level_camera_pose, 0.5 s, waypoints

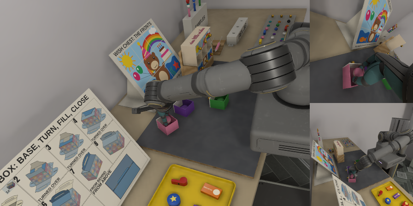R -80 624 713, 0 100 0, 12 0 99, 15, tips 13 20 105, 13 58 105, 5 37 54. Base. Camera 677, -12 61 79, 98 19 0
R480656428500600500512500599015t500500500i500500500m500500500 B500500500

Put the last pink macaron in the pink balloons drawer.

R480657428500600500512500599018t499497500i500503500m500499501
